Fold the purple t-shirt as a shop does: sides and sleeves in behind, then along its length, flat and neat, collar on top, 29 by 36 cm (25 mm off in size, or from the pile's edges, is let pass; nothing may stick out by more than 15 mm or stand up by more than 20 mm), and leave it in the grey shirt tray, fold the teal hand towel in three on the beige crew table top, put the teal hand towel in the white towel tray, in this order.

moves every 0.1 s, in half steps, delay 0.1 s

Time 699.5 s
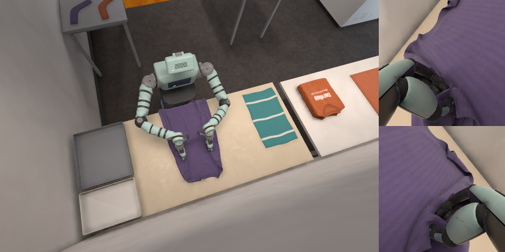C570 R501852318498600505530505405016t514530601i517556604m504562604e426803368 L551853334498600505471495596014t514469601i518445603m504439603e584823417

Rt499482503i500511501m500506502 Lt499518503i500488502m500493502
Lt499515502i500490501
Rt500491501 Lm500496500
Rm500501500 Lm500497500
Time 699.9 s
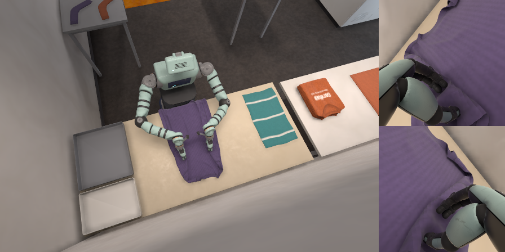C570 R501852318498600505530505405042t513513604i517567605m504567606e426803368 L551853334498600505471495596041t512487605i518433605m504433605e584823417

hold
Rt500502500i500498500m500497500 Lt500498500i500502500m500502500
Rt500509499i500496500 Lt501491499i500504500
Rt501518497i500490499m500495499 Lt501483497i500509499m500505499
